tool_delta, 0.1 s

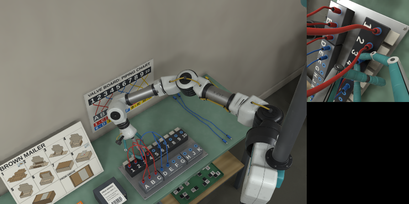R -86 1488 984, 37 89 -26, -47 42 78, 38, tips 0 54 154, 10 4 199, -12 5 200. Base. Camera 1565, -1 74 67, 100 2 0

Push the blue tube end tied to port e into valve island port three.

R500500501500500500485t500500500i492499498m508499498 B500500500
